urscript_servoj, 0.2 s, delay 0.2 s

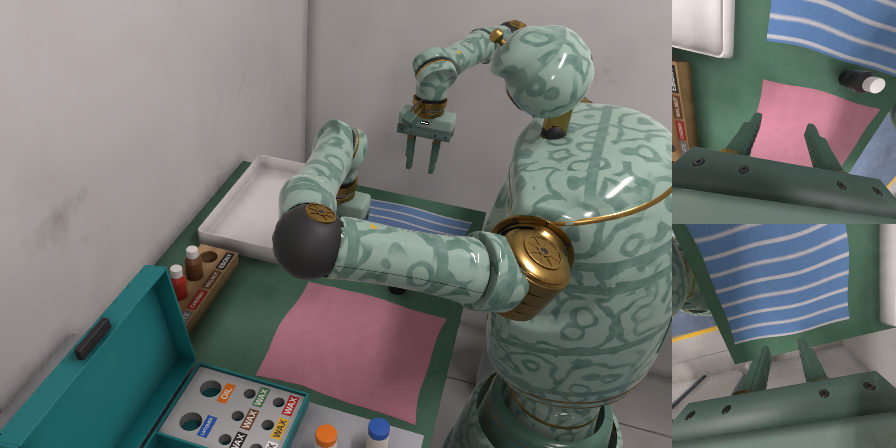R joints 121 59 -93 135 -109 106 -52, 389 -207 126, -2 7 -100, 100 7 -1, 38. L joints 127 38 -103 121 -107 100 -36, 442 140 121, 1 2 -100, -100 -9 -1, 60. Torso joints 193. Base. Camera 93 1003 869, 30 -75 -60, -91 -40 5
servoj([2.1098, 1.0308, -1.6210, 2.3545, -1.9014, 1.8578, -0.9045]) # right
rq_move(167) # right
servoj([2.2154, 0.6683, -1.7921, 2.1101, -1.8613, 1.7519, -0.6260]) # left
rq_move(115) # left
set_torso([0.193])
set_base([0.000, 0.000, 0.0000])

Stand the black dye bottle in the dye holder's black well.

servoj([2.1618, 0.4818, -1.6630, 2.2755, -1.8463, 1.7274, -0.2451]) # left
set_base([0.000, 0.000, 0.0003])
